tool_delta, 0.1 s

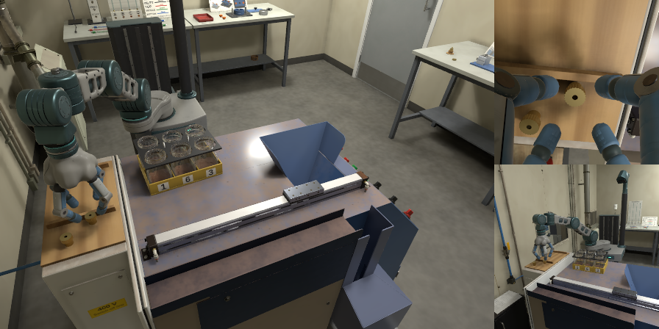R -379 553 543, 0 100 0, 96 0 -27, 55, tips 0 -37 158, 38 0 158, 0 37 158, -37 0 158. Base. Camera 696, 1 62 79, 100 -1 0

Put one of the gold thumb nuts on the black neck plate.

R500500519500500500490t500506500i495500500m500495500r505500500 B500500500
